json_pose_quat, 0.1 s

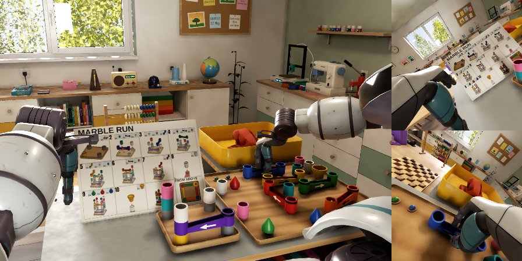R 924 -316 38, 0 0 -100, 95 -31 0, 23, tips 21 36 153, 34 79 155, 9 79 155. L 807 445 205, 20 -6 -98, -94 26 -21, 119, tips 22 14 152, 30 -130 154, 6 -130 154. Camera -97 578 604, 83 -47 -29, -49 -87 1
{"right": {"position": [0.924, -0.316, 0.038], "rotation": [0.001, -0.808, -0.589, 0.001], "gripper": 0.023, "thumb": [0.021, 0.036, 0.153], "index": [0.034, 0.079, 0.155], "middle": [0.009, 0.079, 0.155]}, "left": {"position": [0.807, 0.445, 0.205], "rotation": [0.062, -0.603, 0.791, -0.084], "gripper": 0.119, "thumb": [0.022, 0.014, 0.152], "index": [0.030, -0.130, 0.154], "middle": [0.006, -0.130, 0.154]}}

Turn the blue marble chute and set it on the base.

{"right": {"position": [0.924, -0.316, 0.039], "gripper": 0.004, "thumb": [0.023, 0.054, 0.148], "index": [0.032, 0.072, 0.153], "middle": [0.008, 0.073, 0.152]}}
